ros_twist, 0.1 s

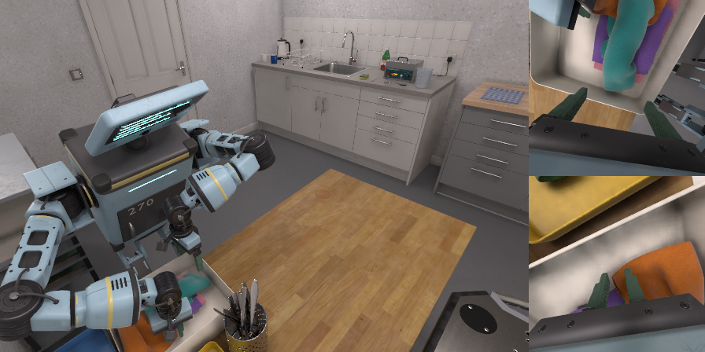R 444 -176 784, -3 -10 -99, -26 -96 10, 28. L 335 -22 912, 0 0 -100, -100 -3 0, 100. Base. Camera 996 -297 1651, -60 59 -54, 72 70 -4

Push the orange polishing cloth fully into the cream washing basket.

right_twist: {linear: {x: 0.001, y: 0.008, z: 0.054}, angular: {x: 0.00, y: 0.00, z: 0.00}}
right_gripper: {position: 0.031}
left_twist: {linear: {x: 0.000, y: 0.000, z: 0.000}, angular: {x: 0.00, y: 0.00, z: 0.00}}
left_gripper: {position: 0.100}
cmd_vel: {linear: {x: 0.000, y: 0.000}, angular: {z: 0.00}}
